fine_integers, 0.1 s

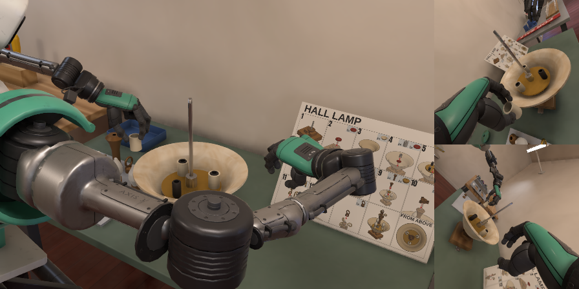R 491 -340 992, 34 47 -81, 0 87 50, 28, tips 15 25 124, 24 68 125, 6 69 125, -10 40 66, -21 39 60. L 441 87 945, 19 -17 -97, -71 66 -25, 24, tips 15 -25 124, 24 -63 126, 7 -65 126, -10 -42 57, -22 -42 52. Base. Camera -200 -813 1504, 64 61 -47, 69 -72 1
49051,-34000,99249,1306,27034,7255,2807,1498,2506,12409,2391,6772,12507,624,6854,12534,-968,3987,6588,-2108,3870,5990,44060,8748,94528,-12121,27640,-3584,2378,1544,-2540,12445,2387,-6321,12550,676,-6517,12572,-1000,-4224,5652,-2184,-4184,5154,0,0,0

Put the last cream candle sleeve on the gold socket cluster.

49052,-34010,99246,1305,27031,7268,2847,1508,2489,12411,2388,6729,12502,623,6861,12533,-972,3987,6576,-2084,3863,5995,43790,2791,95796,-12150,27616,-3652,888,1651,-3532,12174,2314,-5924,12452,655,-6005,12408,-1045,-4173,5702,-2150,-4184,5151,-12,17,1
